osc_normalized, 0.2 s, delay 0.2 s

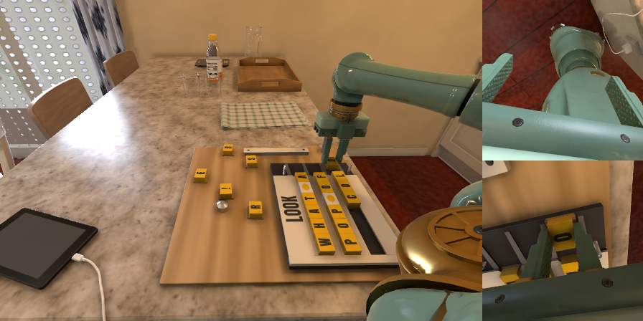R 341 -583 49, -4 6 -100, -70 -71 -1, 26. L 320 189 315, 0 0 -100, 0 -100 0, 110. Base. Head -45 36. Camera 154 -61 405, 57 -57 -59, -71 -71 0

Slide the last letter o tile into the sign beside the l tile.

[-0.051, 0.047, -0.009, -0.039, -0.033, 0.000, 1.00, 0.000, 0.000, 0.000, 0.000, 0.000, 0.000, -1.00, 0.000, 0.000, 0.000, 0.000, 0.000]
